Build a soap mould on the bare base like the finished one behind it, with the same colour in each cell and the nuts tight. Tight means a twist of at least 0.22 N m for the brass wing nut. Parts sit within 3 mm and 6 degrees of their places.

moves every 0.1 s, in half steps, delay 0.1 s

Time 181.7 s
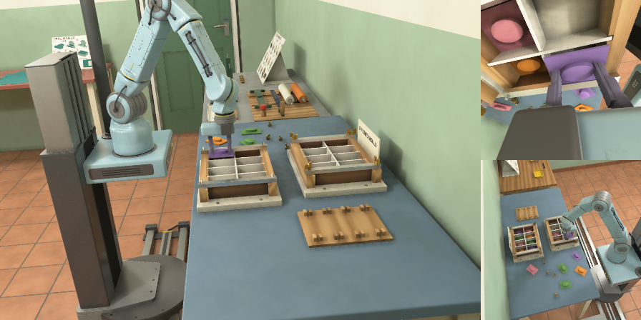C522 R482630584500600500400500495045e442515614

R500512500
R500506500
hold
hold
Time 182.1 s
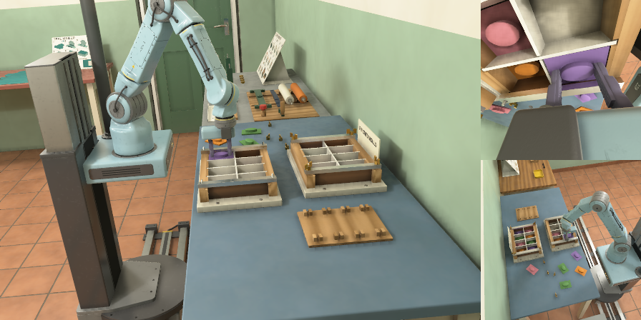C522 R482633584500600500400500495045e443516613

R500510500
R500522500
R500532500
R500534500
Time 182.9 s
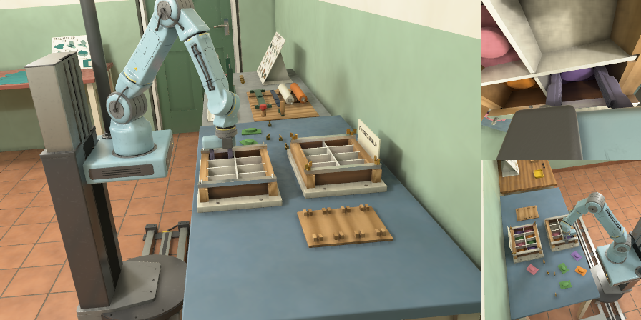C522 R482641584500600500400500495045e448520610

hold
R502502500500498500515
R502502500500498500505
R502502500
hold
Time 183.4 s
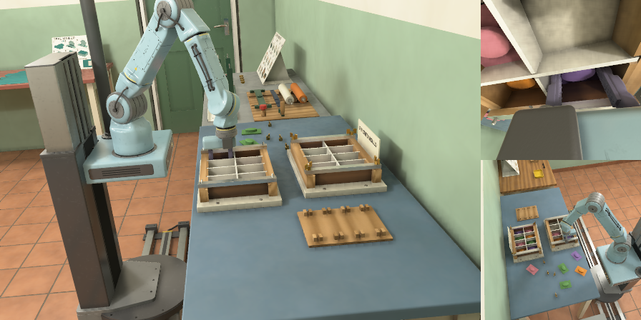C522 R482641584501600500400501494052e448520610

R500496500
R500478500
R500458500
R498440502
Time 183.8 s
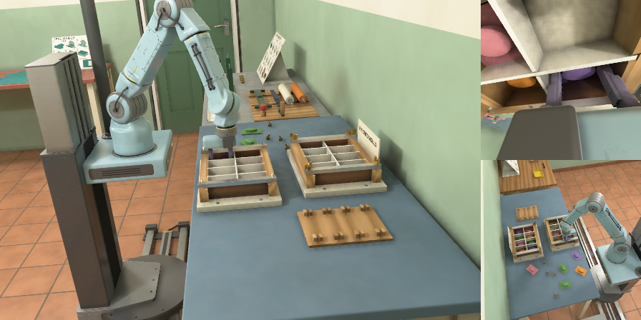C522 R482639584500600500400500494050e447519610

R502434508
R511452533
R518476560500502500500
R525494583
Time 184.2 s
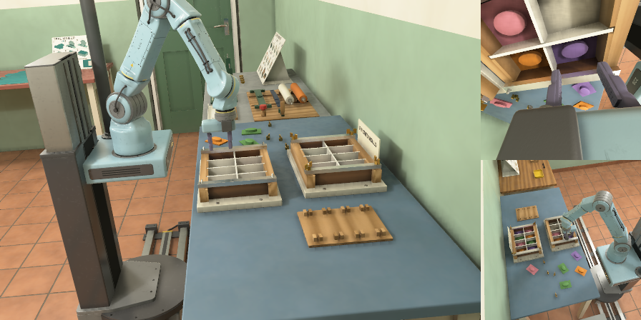C522 R483627587501600500400501494050e440513617

R528500599500502500508e507494544
R531500604
R530500602500502500500
R531502606
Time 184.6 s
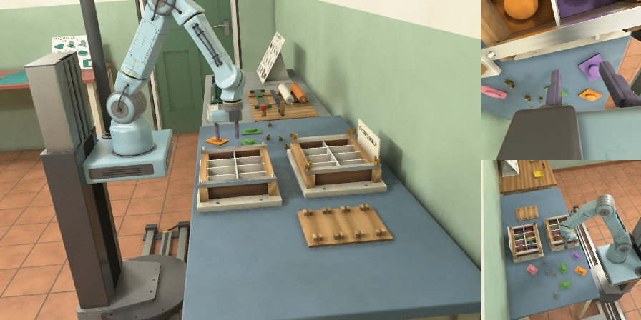C522 R489626607500600500400500495058e441512627

R529502604
R528502602502502500500
R529502604
R529500604500502500500
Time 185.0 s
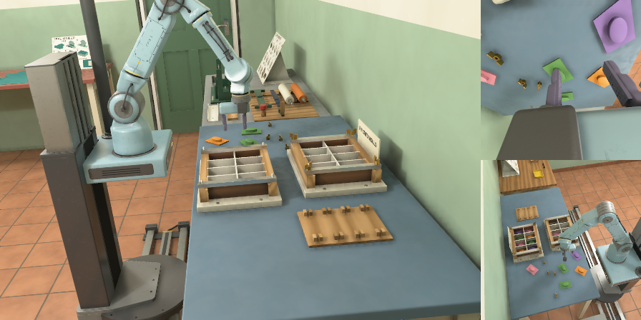C522 R495626630501600500400501497058e444513639

R528500602
R531500606
R533500606
R528502602502502500500
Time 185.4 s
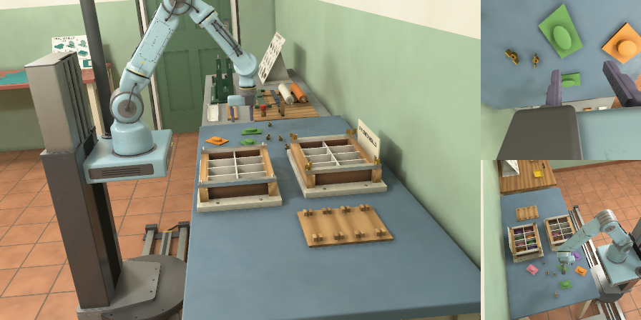C522 R502626653500600500400500498058e447515652

R523508595
R519530576
R514550552500500500500
R510556529
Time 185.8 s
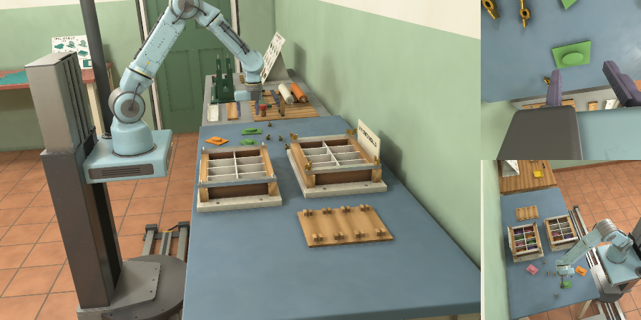C522 R508631675500600500400500499058e453523665

R504550509
R502534500
R502518498
R500504500
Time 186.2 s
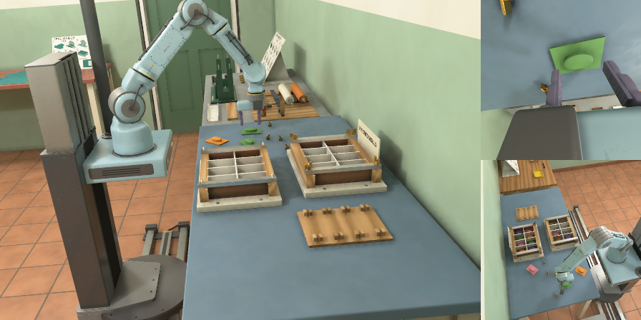C522 R509640677500600500400500499058e456527667

hold
hold
R500508500
R498518502500502500500
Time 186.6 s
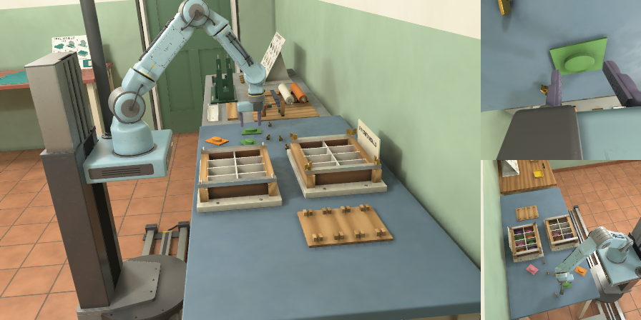C522 R509641677500600500400500499058e457527667

R496524503e512512498
R494524501
R496518499
hold
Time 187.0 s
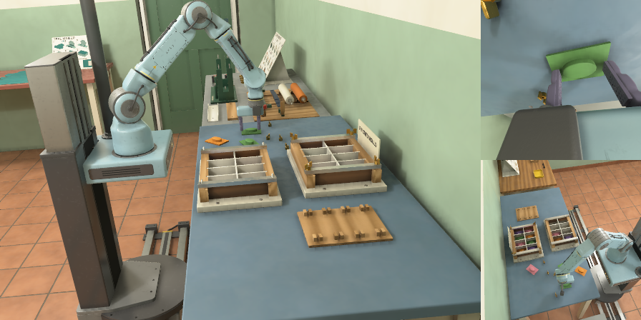C522 R508646678500600500400500500058e459530667

R498502498
R498500498500500500460
R500500500500500500460
R500500502500500500460
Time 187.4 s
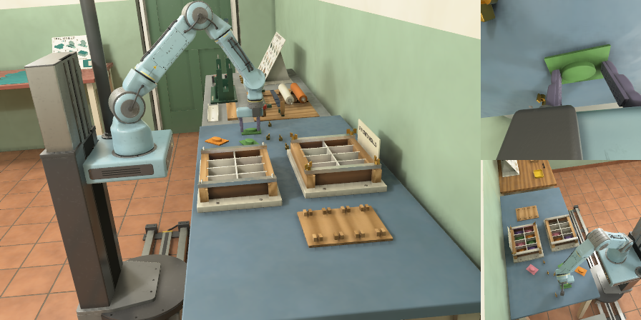C522 R508646677500600500400500500051e459530667

R500500500500500500460
R500500500500500500490
R500500500500500500490
R500498500500500500490
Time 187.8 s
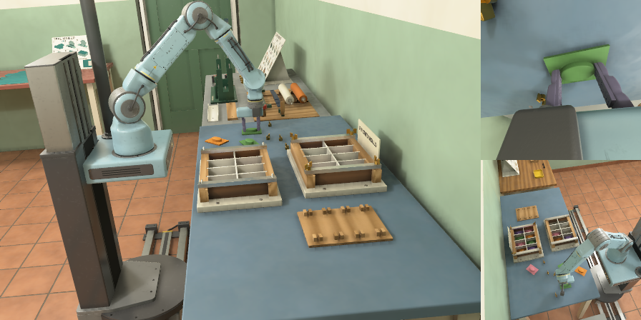C522 R508646678500600500400500500045e459530667

R500486500
R500474500
R500470500
R500474500
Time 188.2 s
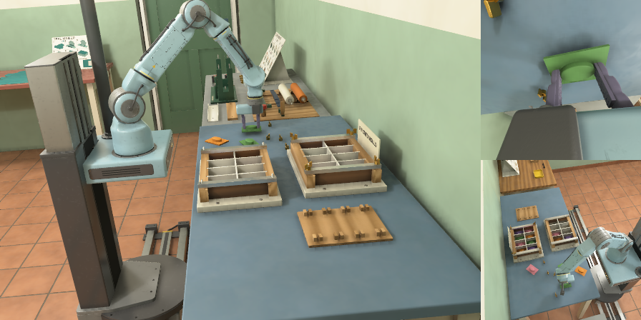C522 R508642678501600500400501500045e458528667

R500484500
hold
hold
hold
R496480489
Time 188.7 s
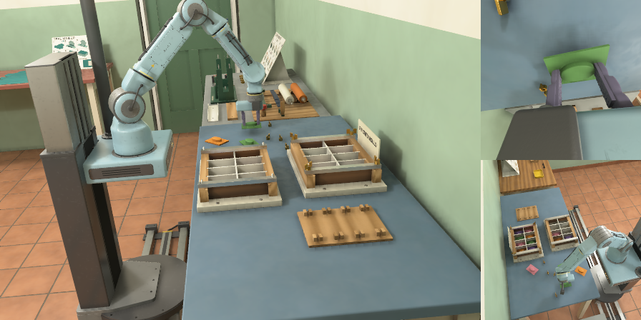C522 R508640678500600500400500500045e456527666

R493458473
R488442447
R483440426500498500500
R478452409
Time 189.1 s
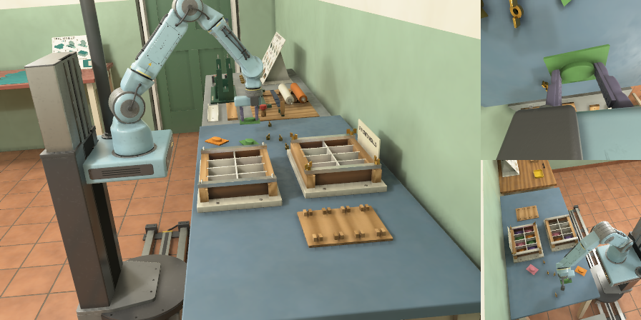C522 R506632671501600500400501500045e451521661

R476470401
R478486400
R478496398500498500500
R476500399
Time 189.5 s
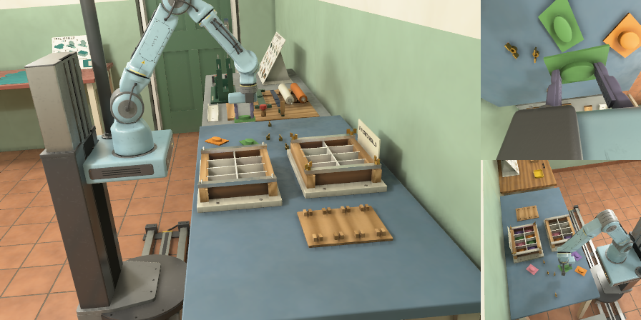C522 R501624650501600500400501499045e445514649

R475500397
R476498399
R478500398498498500500
R478500400
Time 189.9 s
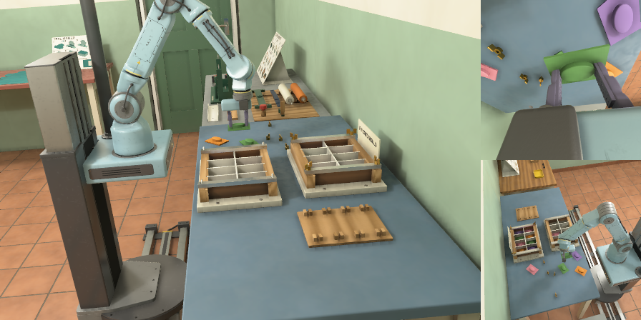C522 R496624627501600501400501498045e442512638

R478500398
R475500397500500500500
R477502396500498500500
R478502398
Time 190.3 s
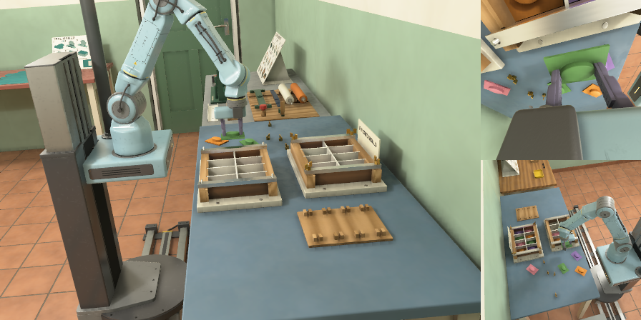C522 R491624605501600500400501496045e441512627

R478500398e495508442
R478500398500500500500
R479500402500498500500
R482500422
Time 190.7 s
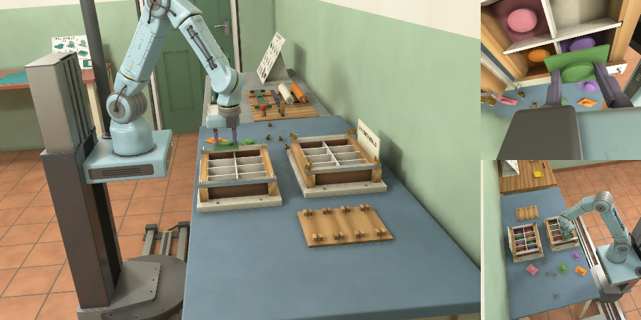C522 R485624582501600501400501495045e440514615

R487502445
R494510471
R498518488
R500518498
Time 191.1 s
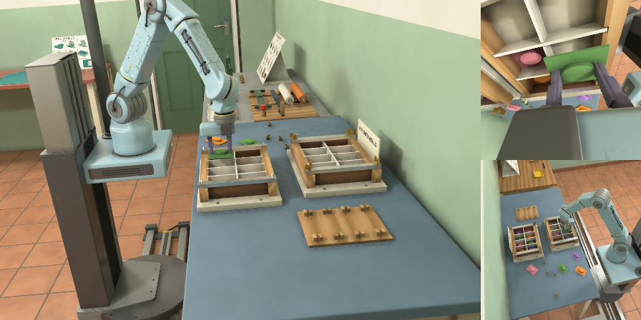C522 R483626569501600500400501495045e440516607

R500516500
R500510500
hold
R500500500
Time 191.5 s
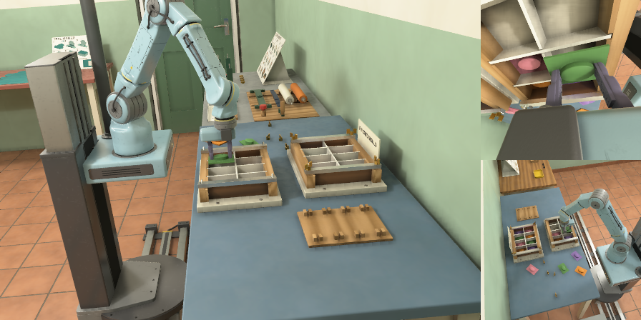C522 R482629569501600500400501495045e442517606

hold
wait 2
R500504500
R500510500500498502500
R500514500
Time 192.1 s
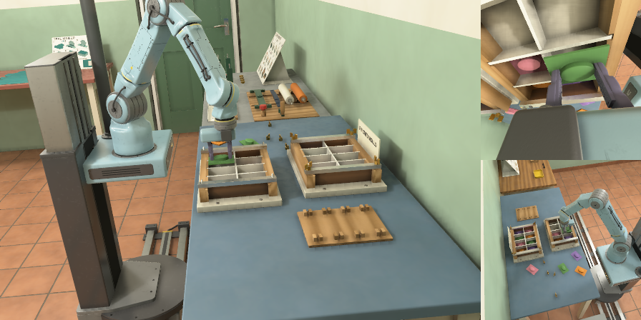C522 R482630569501600500400501495045e442518606

R500514502500500500500
R498512500
R500510500
hold
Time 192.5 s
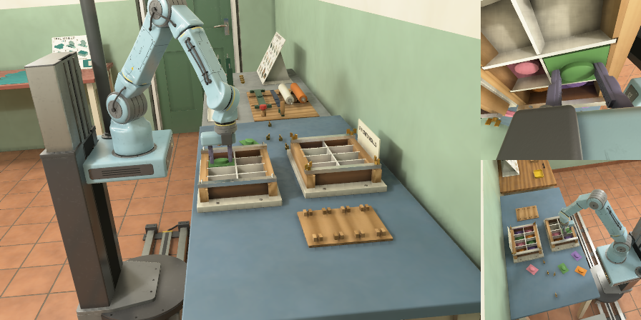C522 R482633569500600500400500494045e444519605

hold
hold
R500512500
R500524500
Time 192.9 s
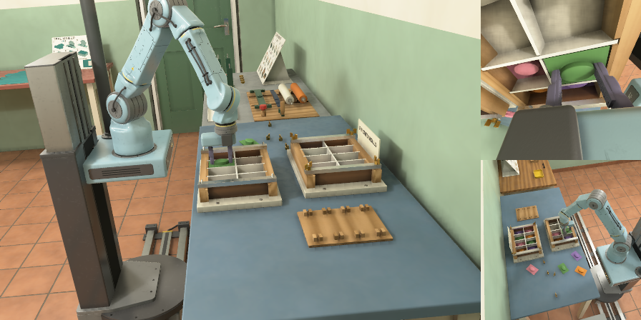C522 R482634569500600500400500494045e445520604

R500532500500502500500
R498532500
R500524500
R500514500
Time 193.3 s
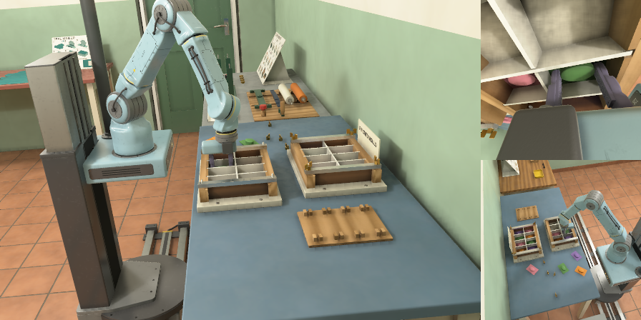C522 R482641569500600500400500495045e448523602

hold
hold
R502502500
R502502500500500500515
R502502502500500500505
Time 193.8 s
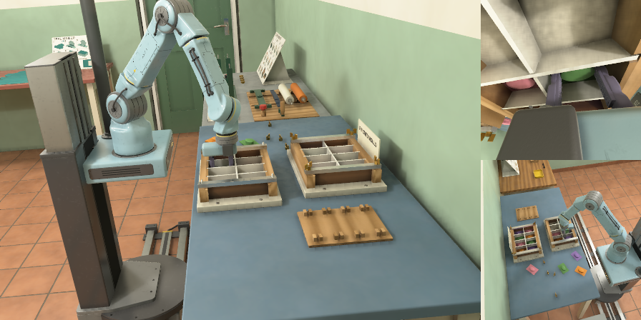C522 R483641569501600500400501495045e448524602

hold
hold
R500496498
R500480498
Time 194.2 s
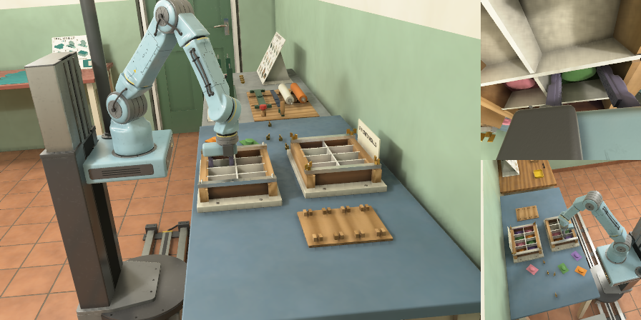C522 R483641569500600500400500495050e449524602

R500458500
R500438502
R500428508
R496442531500508500500
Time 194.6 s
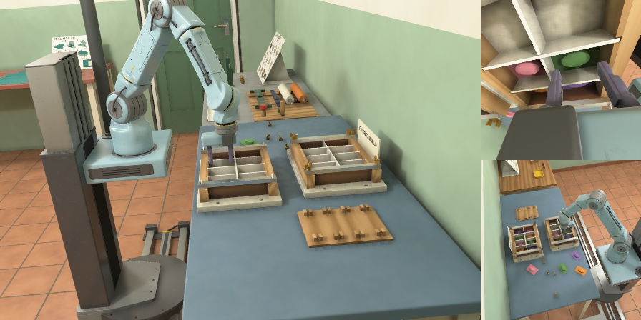C522 R483631569501600500400501495050e444519605

R494464560500516500500
R490484585500522500500
R486494596500528500508
R488500604500528502500
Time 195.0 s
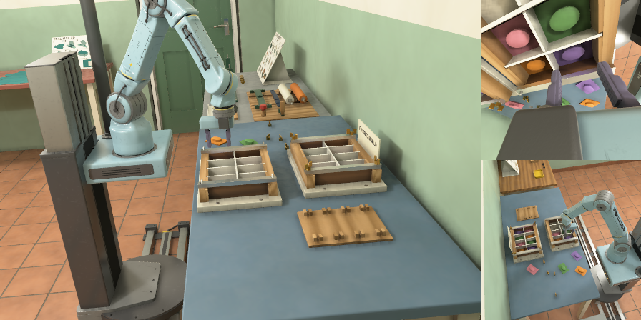C522 R481624584501600500400501509051e439512616

R488500604500528500500
R488500604500528500500
R486500607502528500500
R488502606502528500500
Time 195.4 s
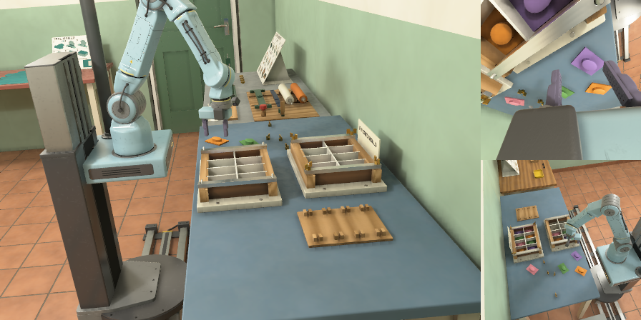C522 R478624607501600500405501530058e435508630

R488500602500528500500
R486498605500528500500e478492545
R486500607502528500500
R487510600502528500500
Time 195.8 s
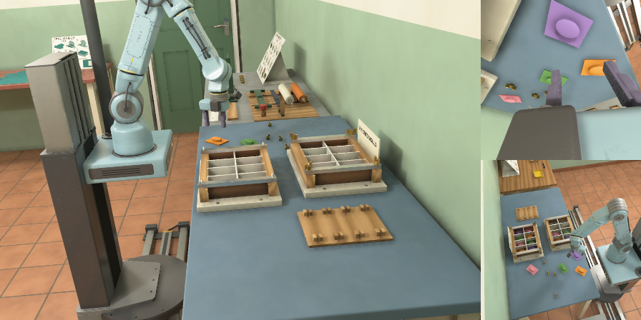C522 R476624631501600500414501550058e430506641

R488524592500526502500
R490544573500520502500
R492558551502512500500
R497558527502506500500
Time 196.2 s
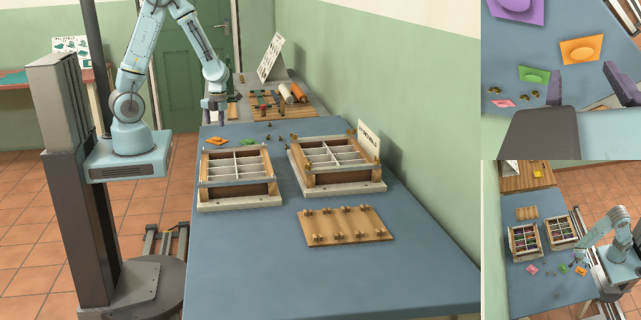C522 R473631649500600500424501564058e432508652

R500548510
R500532500
R500516498
R500506500
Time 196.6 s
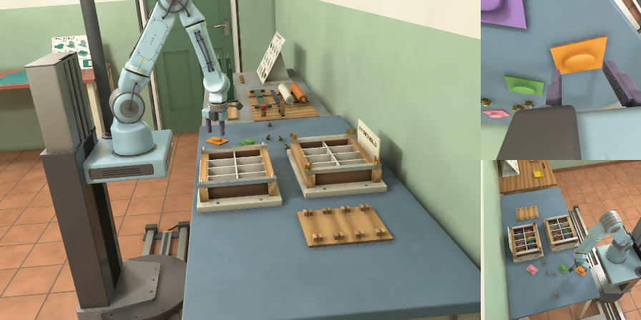C522 R473640651500600500425500566058e442513654

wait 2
R500500500
R500502500
R500508500
R500516502500502500500
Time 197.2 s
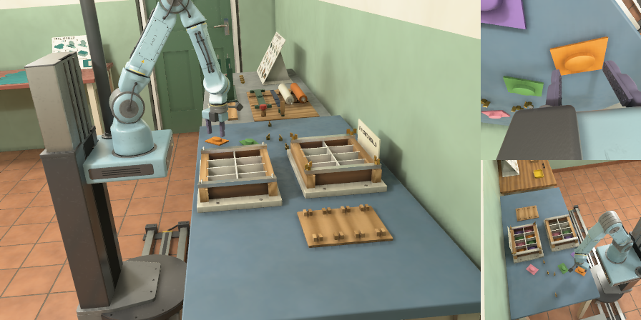C522 R473641652501600500425500566058e443514654

R499524504
R495524505
R496516503
R498506502
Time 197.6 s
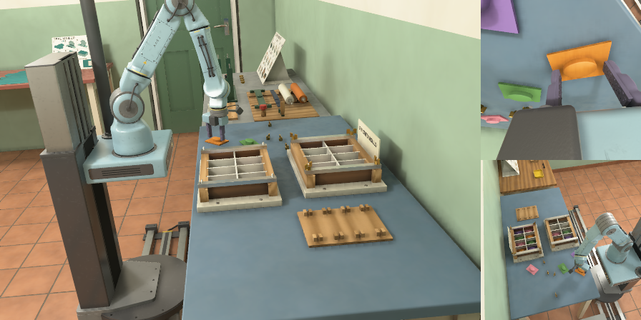C522 R473645652500600500425500566058e447516654

R498502502
hold
hold
R500500500500500500460
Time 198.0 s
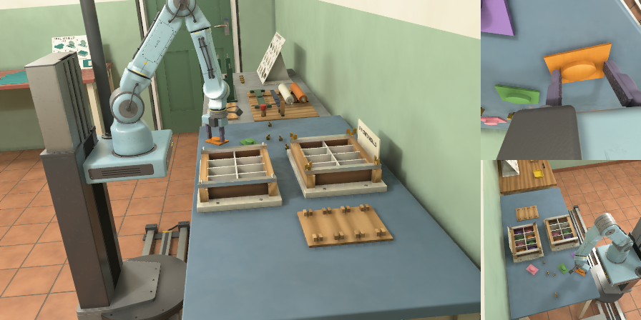C522 R472646653501600500425500566058e448517654

R500500500500500500460
R500500500500500500460
R500500500500500500460
R500500500500500500490
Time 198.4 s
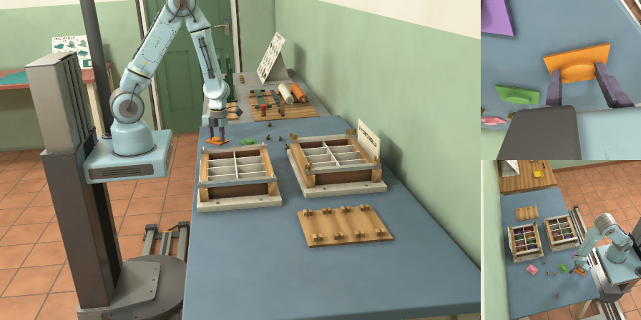C522 R472646653501600500425500567046e448517654

R500500500500500500490
R500498500500500500490
R500486498
R500474498
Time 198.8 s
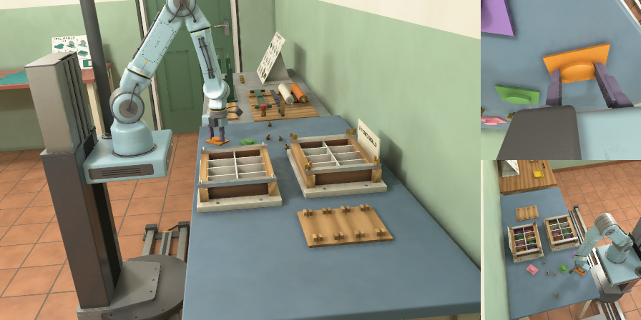C522 R472646653501600500425500566045e447516654

R500470500
R500474500
R500484500
R500494500
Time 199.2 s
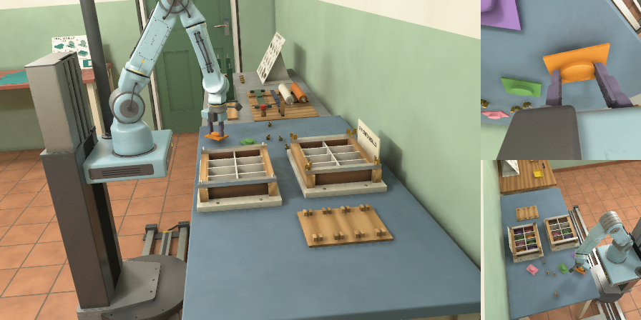C522 R472640652501600500425500566045e442513655

hold
hold
R500480488500496500500
R502460471500494500500
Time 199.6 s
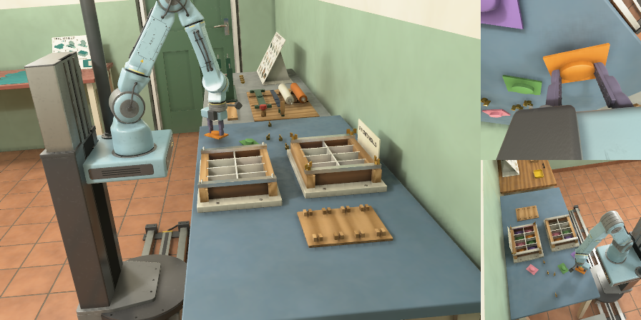C522 R472639652500600500425500566045e441513655

R506442448500488500500
R512434426498484500500
R513442410498480500500
R511458400500478500500
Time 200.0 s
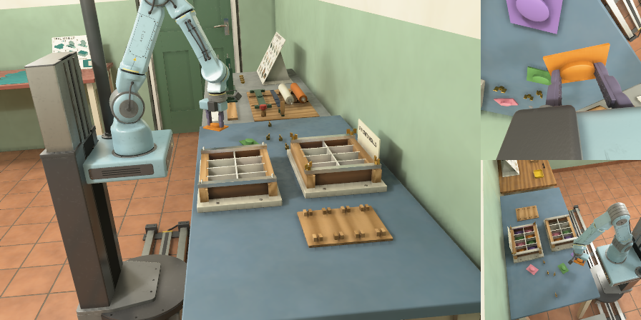C522 R474626639501600500419501558045e431507648

R512478396500478500500
R512492394498476500500
R512500396498476500500
R512500398500476500500
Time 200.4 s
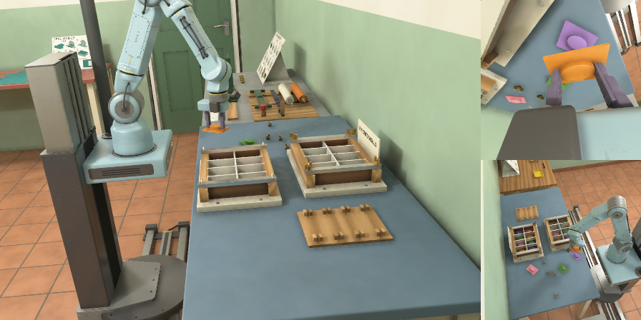C522 R476622616501600500409501542045e430506637

R512500398500476500500
R514500397498478500500e521516443
R514500395498478500500
R512500396500476500500
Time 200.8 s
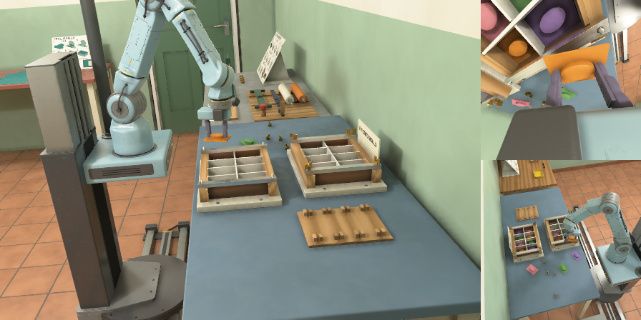C522 R479622593500600500403500525045e435509626

R513500400500476500500
R513502400500478500500
R513502402500478500500
R512502404500478500500
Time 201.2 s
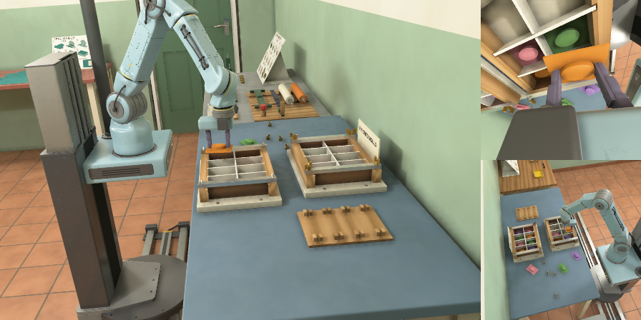C522 R482622570500600501400500507045e439513612

R507502423500482498500
R506506446498488498500
R502520469498494500500
R502534489
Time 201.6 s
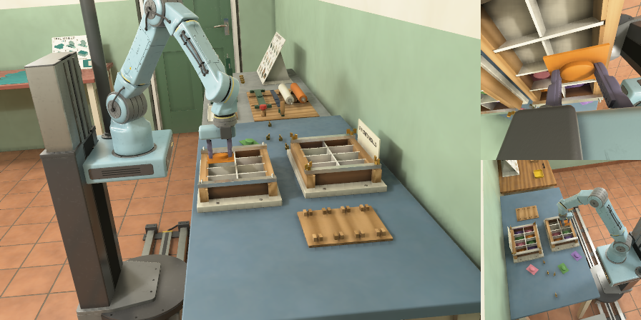C522 R483623555500600500400500495045e441519602

R501530496
R500520500
hold
hold
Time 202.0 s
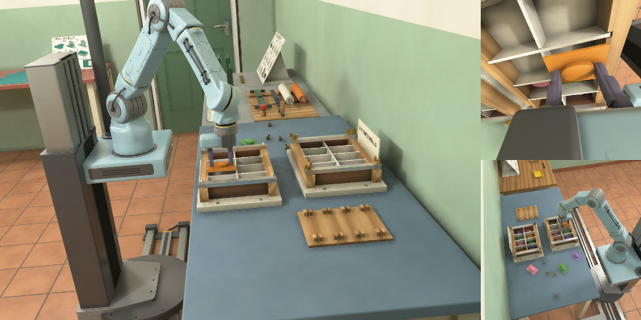C522 R483629554500600500400500495045e444522599

hold
R500506500500498500500
R500510500
R500514500
R500516500
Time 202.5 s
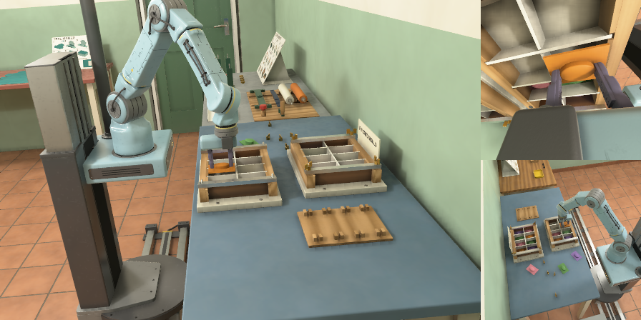C522 R483630554500600500400500494045e445522599

R500514500
R500508500
R500504502
hold
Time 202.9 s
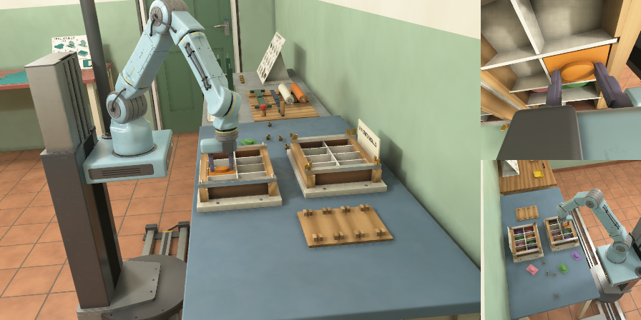C522 R483633554500600500400500494045e446524598

R500500500
hold
hold
hold
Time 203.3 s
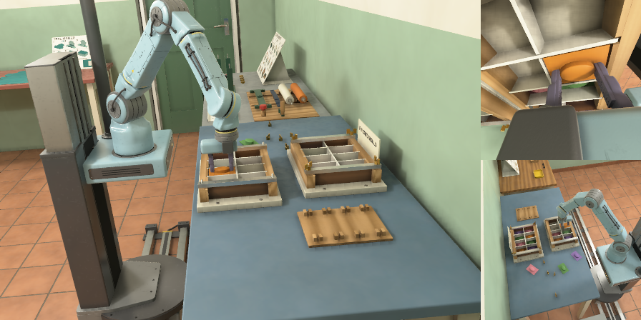C522 R483633554500600500400500494045e446524598

R500510500
R500522502
R500532500
R500534500
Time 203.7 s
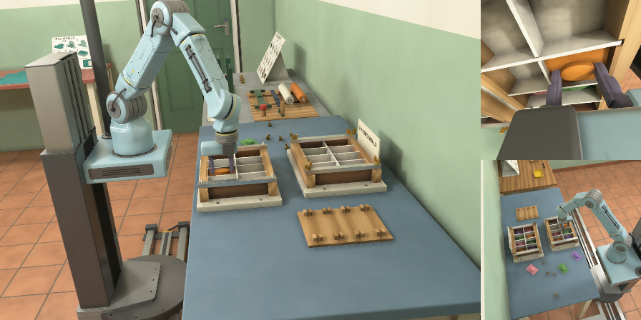C522 R483636554500600500400500494045e447525597

R500526500
R500514500
hold
hold
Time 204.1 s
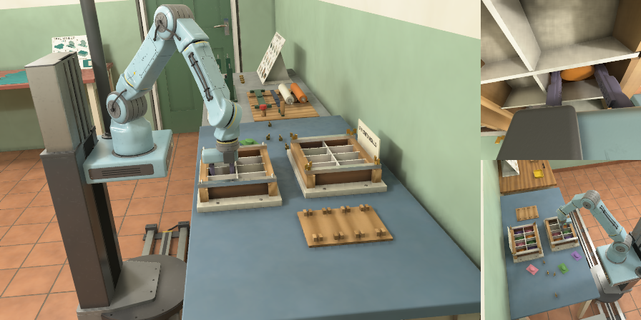C522 R484641554500600500400500494045e449528595

hold
R502502500500500500514
R504502499500500500505
R502500500
